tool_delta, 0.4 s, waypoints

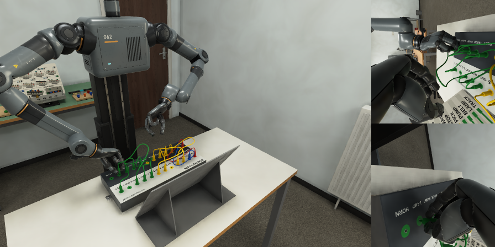R -303 677 817, 48 85 -20, 35 3 94, 5, tips 17 35 123, 24 57 125, 6 56 124, -14 43 56. L -122 520 898, 24 67 -70, 95 0 32, 23, tips 16 -27 124, 25 -66 125, 6 -66 125, -13 -40 67. Base. Camera 763, 1 46 89, 100 -2 0

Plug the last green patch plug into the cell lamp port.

R501500501500500500495t500515495i500494498m500493497r500500500 L500500500500500500499t500500500i500500500m500499500r500500500 B500500500
